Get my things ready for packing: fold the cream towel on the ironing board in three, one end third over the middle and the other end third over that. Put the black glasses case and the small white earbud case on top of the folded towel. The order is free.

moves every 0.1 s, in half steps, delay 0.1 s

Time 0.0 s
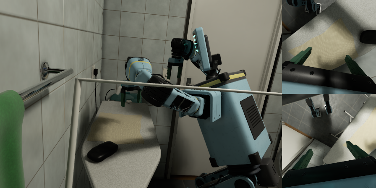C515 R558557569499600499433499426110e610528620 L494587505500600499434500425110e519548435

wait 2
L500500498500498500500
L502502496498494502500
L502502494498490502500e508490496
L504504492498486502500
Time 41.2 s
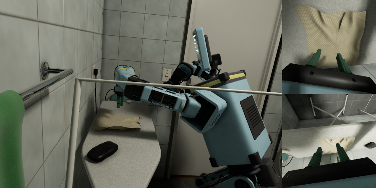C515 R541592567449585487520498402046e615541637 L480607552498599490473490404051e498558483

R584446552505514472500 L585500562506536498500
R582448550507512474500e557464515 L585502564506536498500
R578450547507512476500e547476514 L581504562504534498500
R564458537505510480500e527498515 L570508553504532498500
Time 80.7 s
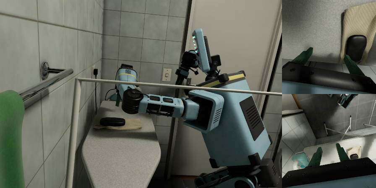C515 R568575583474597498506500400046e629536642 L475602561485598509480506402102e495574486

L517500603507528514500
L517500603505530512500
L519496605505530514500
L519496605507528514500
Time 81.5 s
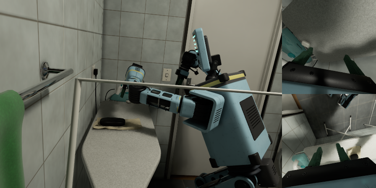C515 R568575583474597499506500400046e629534642 L483601607474593526438505421102e504572521

L517502601505528514500
L514500593505526514500
L513504575505524512500
L508518548504514508500
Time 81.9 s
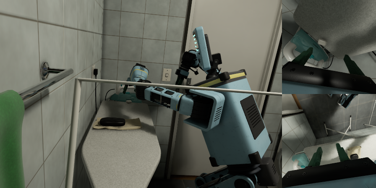C515 R568575583474597498506500400046e629535642 L487602628471589535423500436102e513571536

L503530524
L498524508
hold
hold
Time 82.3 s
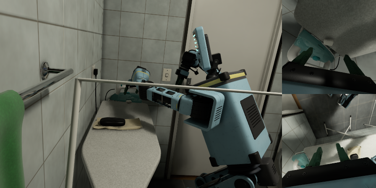C515 R568575583474597498506500400046e629535642 L488607633471588537420499439102e515574538

hold
L500500500
hold
L498506502500504498460
L496514504500510498500
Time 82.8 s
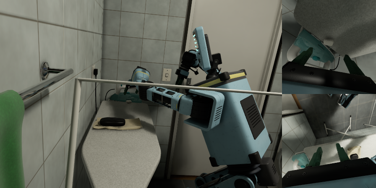C515 R568575583474597498506500400046e629535642 L488607633472588538420500440096e515574538

L492524506498516498500
L492528508498518498500
L494528510500516498500
L494528510500510500500
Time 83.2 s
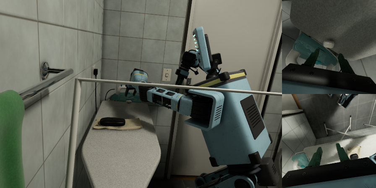C515 R568575583474597498506500400046e629535642 L486613635478589540413501451062e516577539

L494530510500506500500
L499534512
L501532512
L500530508
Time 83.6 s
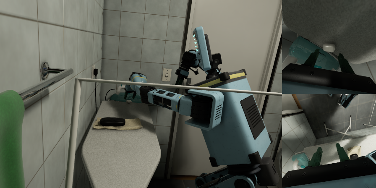C515 R568575583474597498506500400046e629535642 L486620638479589540412501453062e518580541

L500530504
L498528502
L500518502
L500508500
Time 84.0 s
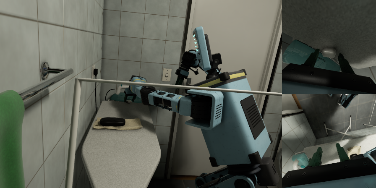C515 R568575583474597498506500400046e629535642 L486625638479589540412501453062e519583542

hold
hold
hold
L500500500500500500471
hold
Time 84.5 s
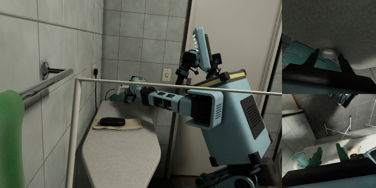C515 R568575583474597498506500400046e629535642 L486625638479589540412501453049e519583542

hold
hold
hold
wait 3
L500474500
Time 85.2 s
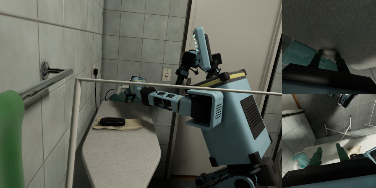C515 R568575583474597498506500400046e629535642 L486625638479589540412501453044e519583542

L500446498
L503426488
L505424472500498500500e473460473
L506442454500488500500e460470456
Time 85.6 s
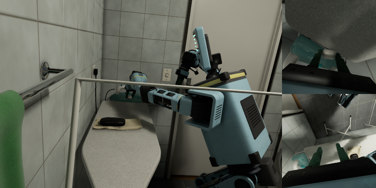C515 R568575583474597498506500400046e629535642 L486611635479589540412500452044e516576539

L507466438498478500500e457490442
L508486418498472500500e453508428
L510496401500468498500e450512418
L511502393500468498500e456514416
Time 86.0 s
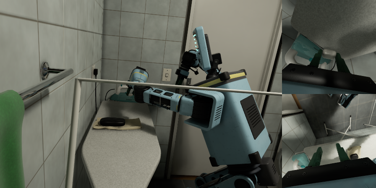C515 R568575583474597498506500400046e629535642 L488606618471589535423500436044e505576523

L513502391498468498500e464510420
L513500393498468498500e470504421
L513504391498468498500e477506425
L513502389498468498500e481506425
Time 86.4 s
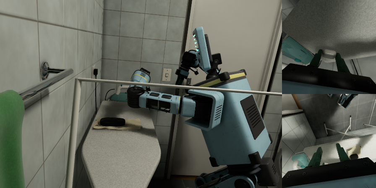C515 R568575583474597498506500400046e629535642 L491606591463589526443500418044e498578506

L513502391498468498500e485504425
L513502391498468500500e489504426
L515500391500468500500e493500424
L515502391498468498500e497482424
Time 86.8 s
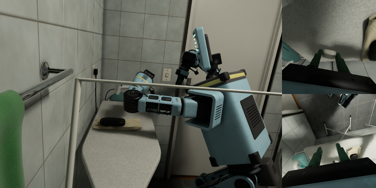C515 R568575583474597498506500400046e629535642 L494606570458589518462501408044e496578489

L513502391498468498500e502466422
L515502391498466498500e504470416
L515502393500466498500e510474419
L513504395498468498500e514478421
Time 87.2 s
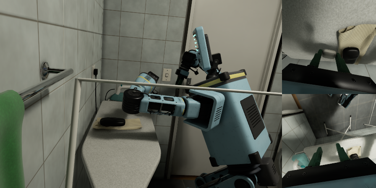C515 R568575583474597498506500400046e629535642 L497606544455589506488501401044e497572471

L512504405498470500500
L511530429500478500500
L506552458500488498500
L503560480
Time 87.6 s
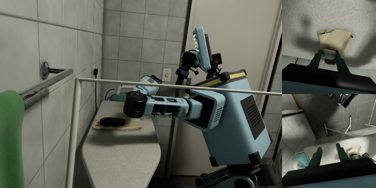C515 R568575583474597498506500400046e629535642 L499612531455589500502500400044e500573458

L502556494
L500544500
L500534502
L500518500
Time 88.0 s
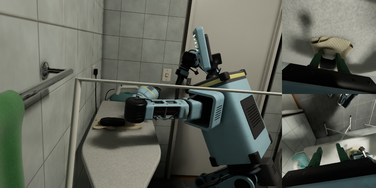C515 R568575583474597498506500400046e629535642 L499623530455589499502500400044e500577457

hold
hold
hold
L500500502500500500520
L500502502
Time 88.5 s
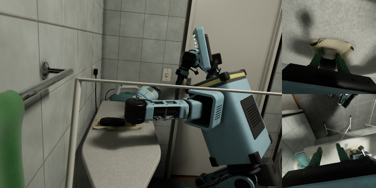C515 R568575583474597498506500400046e629535642 L499623530455589499502500400045e500578457

L500502500
L500498500
L500476500
L500454500e500474504
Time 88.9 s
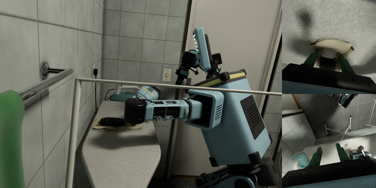C515 R568575583474597498506500400046e629535642 L499621530455589499502500400064e500577457

L502436500
L506424500
Re500502500 L518422499e499460514
L532424501e501442514
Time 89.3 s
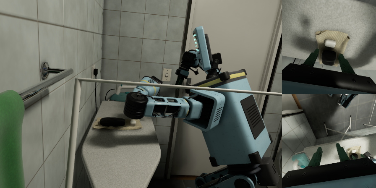C515 R568575583474597498506500400046e629535642 L501606530455589500502500400064e500569459

L548432502e505428520
L556440499e507432522
L548456500e505452520
L534472500
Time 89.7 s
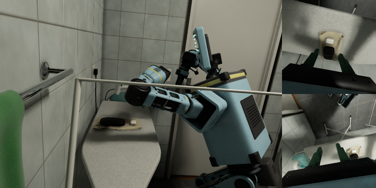C515 R568575583474597498506500400046e629535642 L513592530455589500502500400064e501556463

L518486501
hold
hold
hold
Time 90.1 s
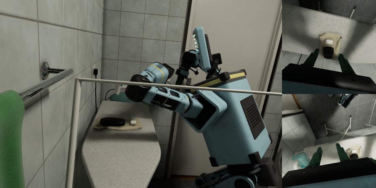C515 R568575583474597498506500400046e629535642 L514591530455589499502500400064e501554465

hold
hold
hold
hold
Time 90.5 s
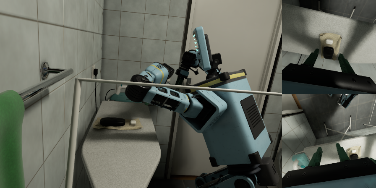C515 R568575583474597498506500400046e629535642 L514591530455589499502500400064e501554465

hold
hold
hold
hold
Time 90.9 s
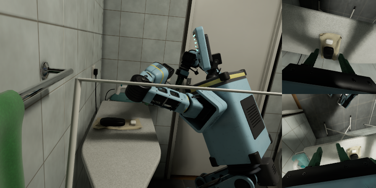C515 R568575583474597498506500400046e629535642 L514591530455589499502500400064e501554465

done
